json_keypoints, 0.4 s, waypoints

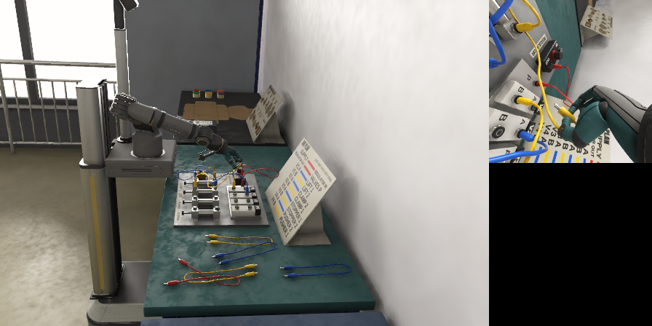R 458 -194 154, 58 -32 -75, 49 87 1, 1, tips 17 28 90, 16 47 91, 6 38 53. Base. Camera 295 -1745 832, 11 92 -39, 99 -9 6
{"arm": {"points": [388.5, -155.5, 243.9, 453.1, -203.2, 154.1, 463.5, -184.7, 154.3], "thumb": [16.5, 28.3, 90.0], "index": [15.6, 46.8, 91.4], "middle": [5.6, 37.6, 52.8]}, "base": [0.0, 0.0, 0.000]}

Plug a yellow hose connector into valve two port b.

{"arm": {"points": [360.5, -214.8, 199.1, 452.7, -242.8, 126.8, 456.5, -222.7, 126.7], "thumb": [15.7, 35.6, 86.9], "index": [17.2, 38.7, 87.5], "middle": [5.6, 37.6, 52.7]}, "base": [0.1, 0.0, 0.000]}
